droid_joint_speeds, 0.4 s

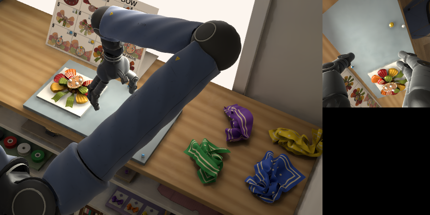R joints 129 27 -122 120 -63 22 32, 652 -90 111, 3 -1 -100, -84 54 -3, 120, tips 0 -72 177, 15 70 178, -15 71 178. Torso joints 554. Camera -436 -730 1416, 63 27 -73, 47 -88 8

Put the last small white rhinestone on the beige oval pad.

[0.03, 0.22, -0.06, 0.29, -0.02, -0.13, 0.27, 0.22, 0.000, 0.000, 0.000, 0.000, 0.000, 0.000, 0.000, 0.000, 0.000, 0.002]
